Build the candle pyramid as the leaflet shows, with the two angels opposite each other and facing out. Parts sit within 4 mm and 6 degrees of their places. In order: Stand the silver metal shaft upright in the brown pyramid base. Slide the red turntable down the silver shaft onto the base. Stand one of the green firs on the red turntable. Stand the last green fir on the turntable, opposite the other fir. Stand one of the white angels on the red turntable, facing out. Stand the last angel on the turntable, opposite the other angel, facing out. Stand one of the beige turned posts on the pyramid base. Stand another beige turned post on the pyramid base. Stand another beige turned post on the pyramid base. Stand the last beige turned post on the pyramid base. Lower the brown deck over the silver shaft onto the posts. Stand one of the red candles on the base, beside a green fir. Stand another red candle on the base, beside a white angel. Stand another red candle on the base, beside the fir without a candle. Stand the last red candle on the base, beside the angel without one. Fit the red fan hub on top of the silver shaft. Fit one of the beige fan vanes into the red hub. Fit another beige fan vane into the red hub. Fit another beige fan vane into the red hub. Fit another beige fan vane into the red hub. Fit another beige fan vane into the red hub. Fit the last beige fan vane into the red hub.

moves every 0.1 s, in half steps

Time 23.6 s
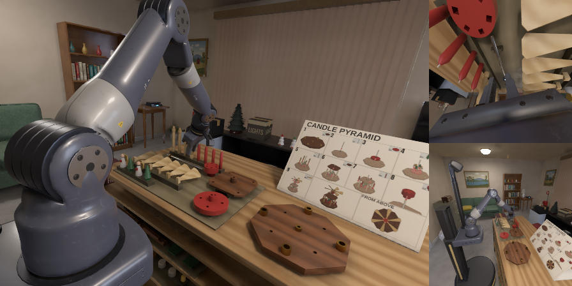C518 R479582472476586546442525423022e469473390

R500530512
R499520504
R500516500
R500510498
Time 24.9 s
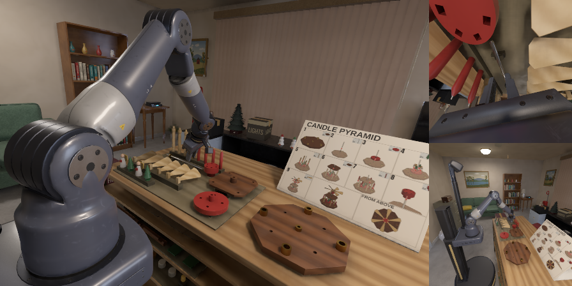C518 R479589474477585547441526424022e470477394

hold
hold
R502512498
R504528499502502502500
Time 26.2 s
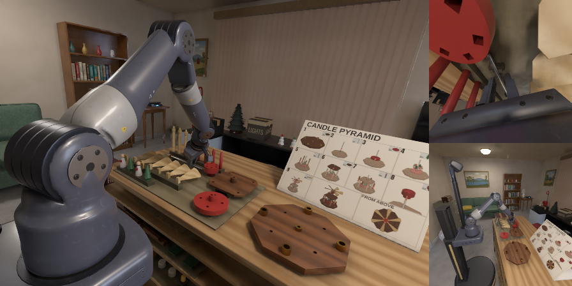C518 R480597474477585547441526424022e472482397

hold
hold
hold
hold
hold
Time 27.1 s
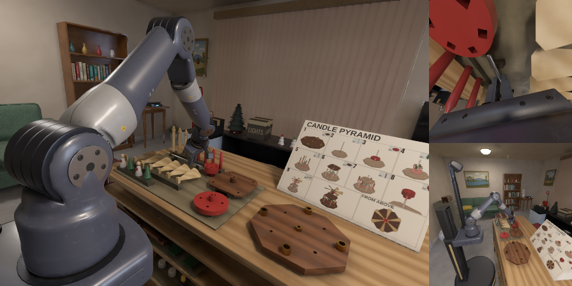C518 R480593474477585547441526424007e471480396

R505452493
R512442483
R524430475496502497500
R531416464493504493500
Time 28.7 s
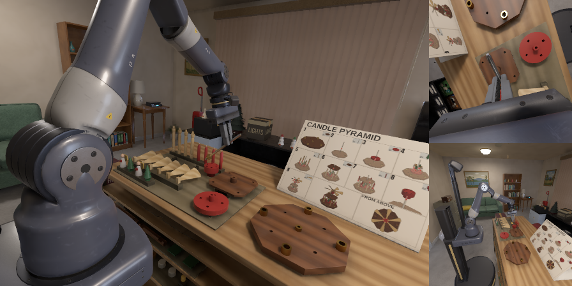C518 R517555425528596492430515431007e463456367

R564488430470516482500
R564488432470516482500
R564488432470516484500
R562488432470516484500
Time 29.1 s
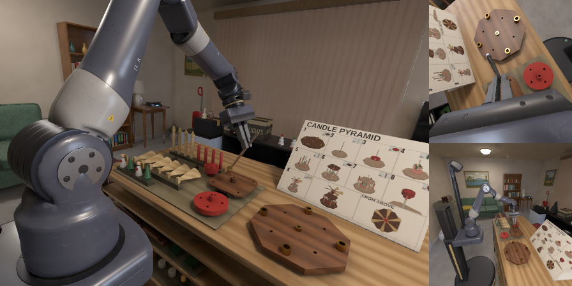C518 R531552410537587468423509437007e468458369

R560488429470516484500
R558486427468518486500
R558482427468518486500
R556482427468518486500
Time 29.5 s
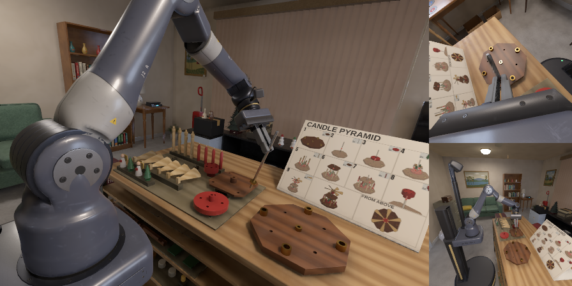C518 R544549395540572444416505446007e474462372

R554482426467518488500
R554482426467518488500
R554486426469516488500
R552492428475514491500
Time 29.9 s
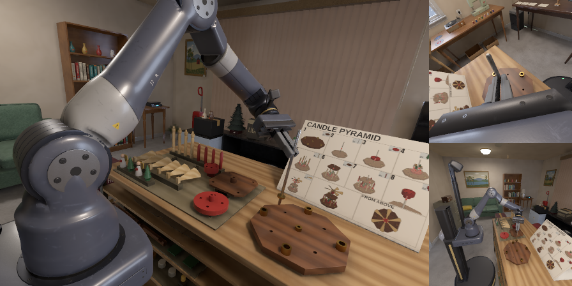C518 R556546379537554424410501457007e483467373

R547500438481510493500
R537510452490506497500
R522516471496502499500
R510518483
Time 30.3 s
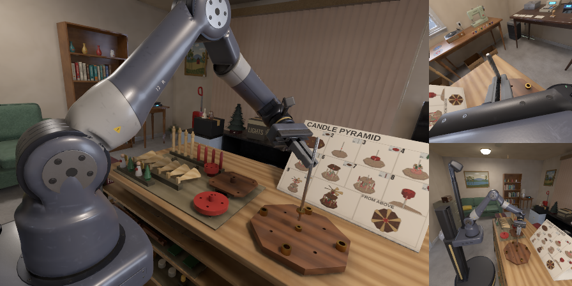C518 R563548370534548419408500461007e490472373

R503516492
R501514496
R498508498
R498504500
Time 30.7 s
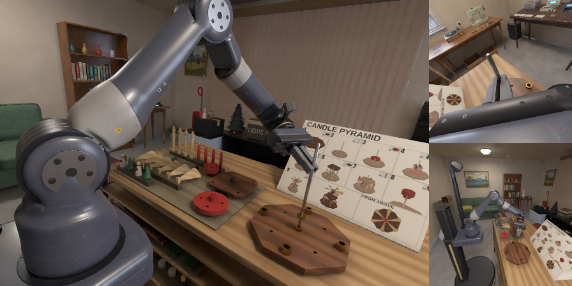C518 R563551370534548419408500461007e492473373

R498500500
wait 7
R498500500
hold
R500502502498500498500
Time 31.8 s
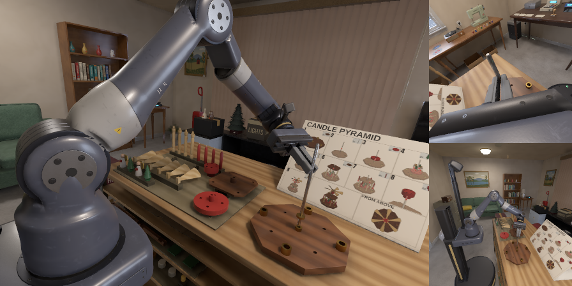C518 R563551370534548419408500461007e492473373

R500502500
R498504500500500500500
R498504498
R498506498
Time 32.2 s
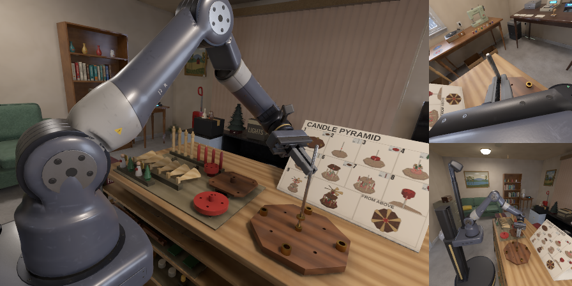C518 R563552371535547419408500461007e492474374

R498508498
R498508498
R500508498
R498508498
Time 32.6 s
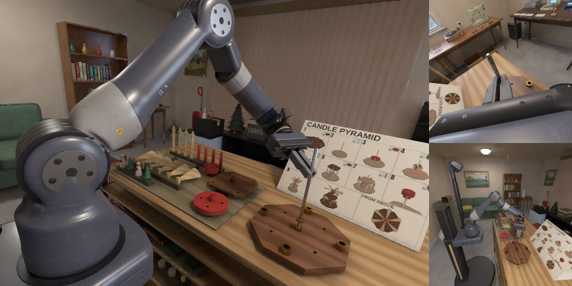C518 R563554371535547419408500461007e493475374

R498510498
R498510498
R498510498
R498508498
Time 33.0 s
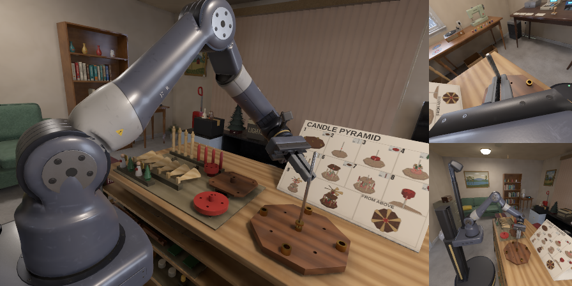C518 R563557371535547419408500461007e494476375

R498508498
R498506498
hold
hold
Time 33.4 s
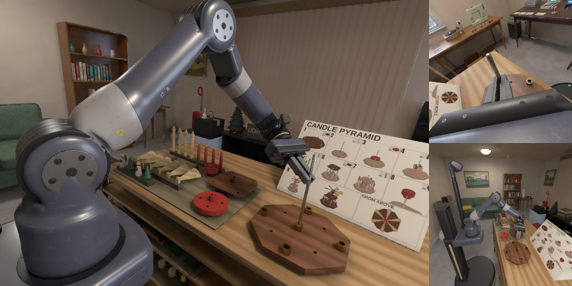C518 R563558371535547419408500461007e494477376

R500500498500500500529
hold
hold
hold
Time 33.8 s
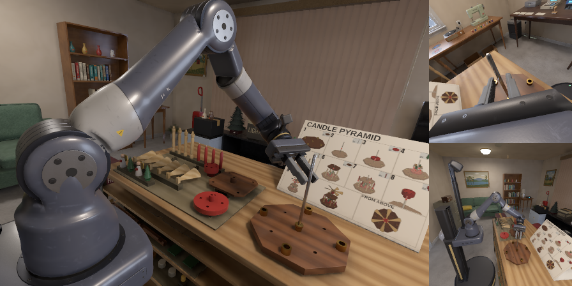C518 R563558370535547419408500461030e494477376

hold
hold
R496494499
R494486501
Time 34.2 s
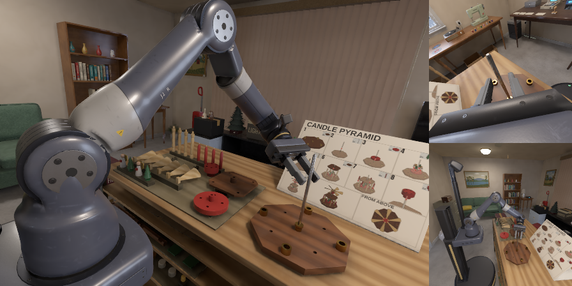C518 R563558371535547419408500461036e494477376

R491482507
R484484516502498500500
R474492527504496503500
R467502538506494503500
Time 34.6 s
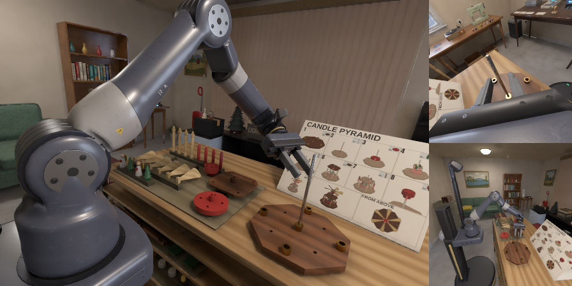C518 R560555374536548420409500459036e491474376

R455514551509490505500
R438524558515488506500
R422532552517486508500
R411534535517484510500
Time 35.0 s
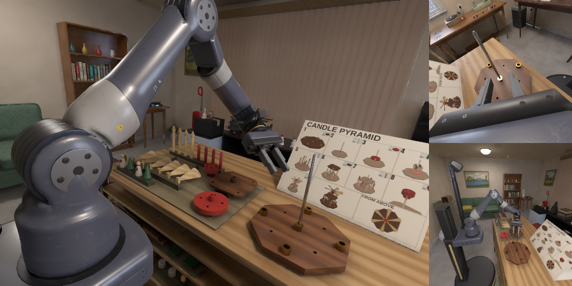C518 R547560386540557429413500451036e483471379

R405534520517486510500
R401532513517486510500
R403532513515484510500
R403534517515484512500
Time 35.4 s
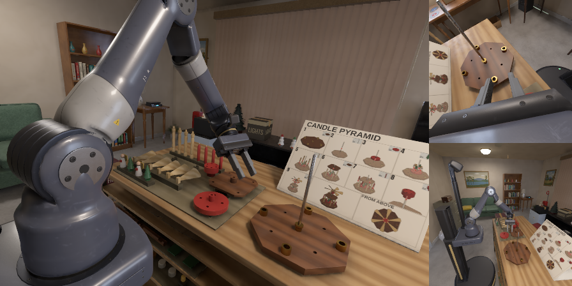C518 R526568391544568441419501441036e471464378

R408536522515486512500
R420536524513488512500
R437534522509492509500
R455530516505496505500
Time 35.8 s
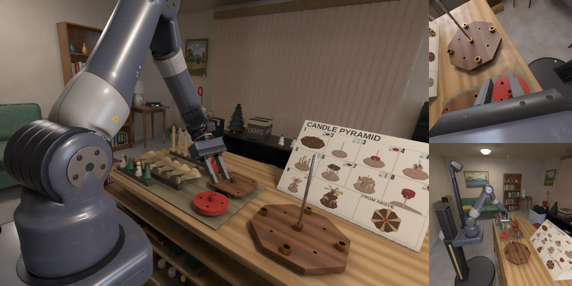C518 R508576396544576451425500434036e463463380

R472524512
R483518508
R492516503
R498512500
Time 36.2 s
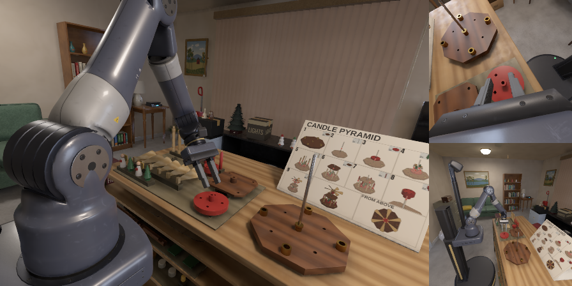C518 R504581398543576452426500433036e462465383

R500508498
hold
hold
hold
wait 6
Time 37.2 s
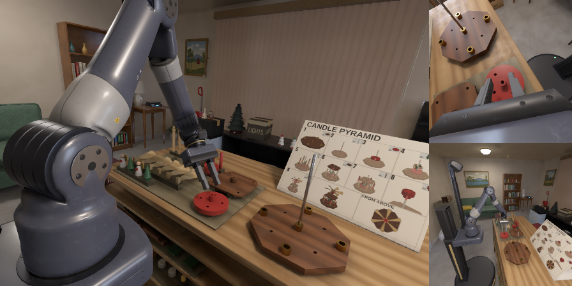C518 R504582398543576452426500433036e462465384

R502512498
R502526498
R502532498
R500528500
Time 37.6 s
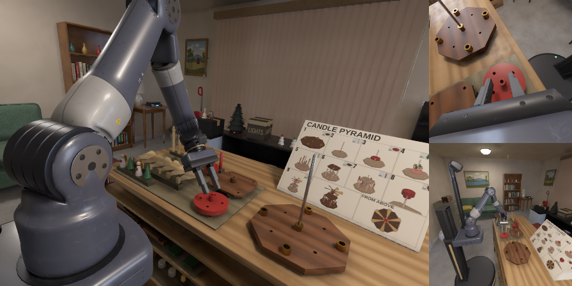C518 R504586398543576452426500433036e464468387

R500524498
R500520498
R500514498
R500510498
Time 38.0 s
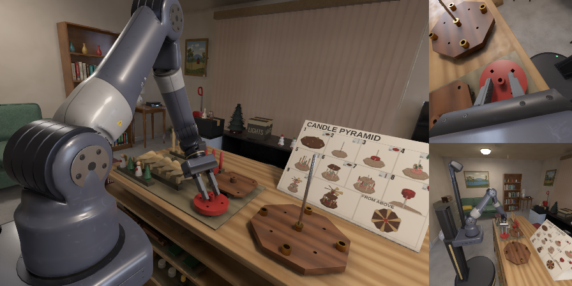C518 R504591398543576452426500433036e465471390

hold
hold
hold
R500500498500500500474
hold
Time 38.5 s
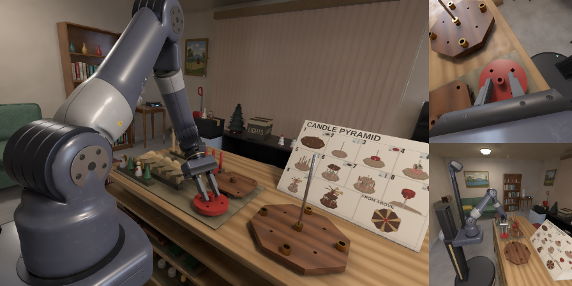C518 R504592398543576452426500433036e465472390

hold
hold
hold
hold
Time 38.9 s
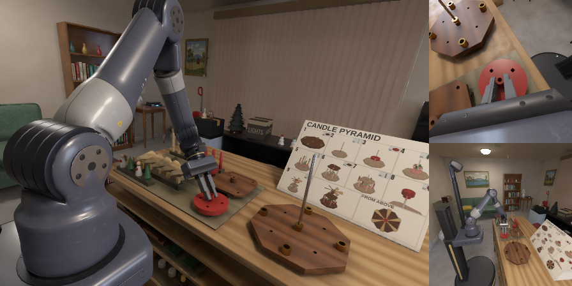C518 R504592398543576452426500433016e465472391

R500494498
R500484498
R500474498
R500466498
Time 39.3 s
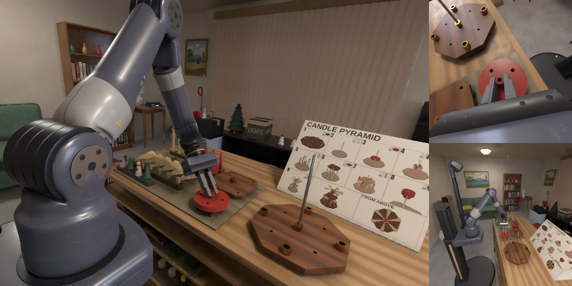C518 R504588398543576452426500433016e464470389

R510458497500500500504
R527454497500502500500
R543444494500504500500
R556432485500506500500
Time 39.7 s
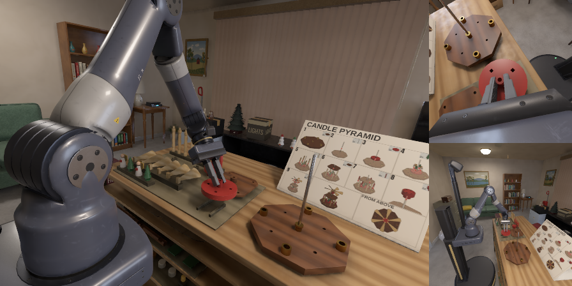C518 R511577397542577451424500435016e465465382

R564424474500510500500
R567422467500512500500
R566422462498512498500
R560420462498512498500
